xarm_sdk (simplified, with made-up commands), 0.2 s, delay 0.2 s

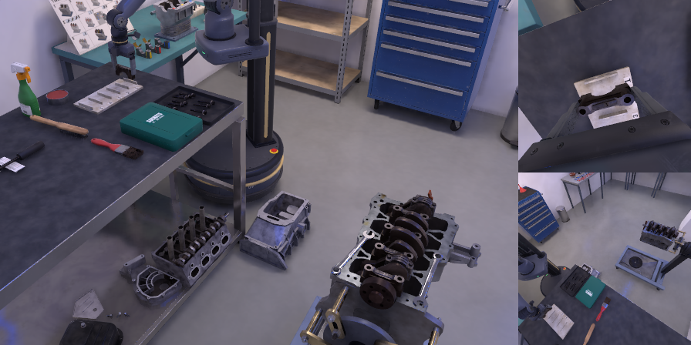R 568 162 889, 0 0 -100, -58 81 -1, 95. Base. Camera 882 2288 1864, -34 -73 -60, -91 41 2
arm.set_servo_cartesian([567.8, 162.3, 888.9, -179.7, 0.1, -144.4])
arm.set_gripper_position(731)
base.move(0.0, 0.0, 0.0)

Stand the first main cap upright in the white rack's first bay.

arm.set_servo_cartesian([568.4, 162.1, 860.3, -179.7, 0.1, -144.4])
arm.set_gripper_position(656)
